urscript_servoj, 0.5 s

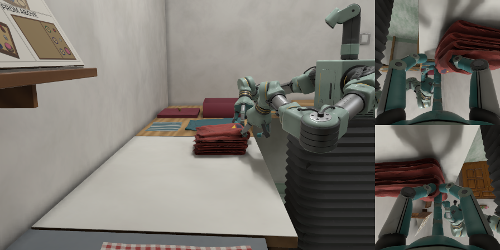R joints 62 51 -59 128 107 -73 -48, 423 -81 83, 14 69 -71, -77 53 36, 8, tips 0 -12 145, 10 6 145, -11 7 146. L joints 65 48 -63 133 101 -73 -37, 404 48 90, 16 -69 -71, 77 53 -35, 49, tips 0 33 146, 28 -16 147, -28 -16 147. Torso joints 237. Base. Camera 591 1302 368, 5 -98 -20, -100 -5 -2
servoj([1.0793, 0.8959, -1.0379, 2.2263, 1.8711, -1.2732, -0.8381]) # right
rq_move(241) # right
set_thumb([0.000, -0.012, 0.145]) # right
set_index([0.010, 0.006, 0.145]) # right
set_middle([-0.011, 0.007, 0.146]) # right
servoj([1.1378, 0.8318, -1.1035, 2.3155, 1.7561, -1.2708, -0.6479]) # left
rq_move(167) # left
set_thumb([0.000, 0.033, 0.146]) # left
set_index([0.028, -0.016, 0.147]) # left
set_middle([-0.028, -0.016, 0.147]) # left
set_torso([0.237])
set_base([0.000, 0.000, 0.0000])

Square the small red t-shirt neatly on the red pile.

servoj([1.0868, 0.8916, -1.0412, 2.2463, 1.8618, -1.2749, -0.8106]) # right
rq_move(185) # right
set_thumb([0.000, -0.029, 0.146]) # right
set_index([0.023, 0.014, 0.146]) # right
set_middle([-0.022, 0.013, 0.147]) # right
servoj([1.1353, 0.8313, -1.1046, 2.3116, 1.7585, -1.2696, -0.6499]) # left
rq_move(164) # left
set_thumb([0.000, 0.034, 0.147]) # left
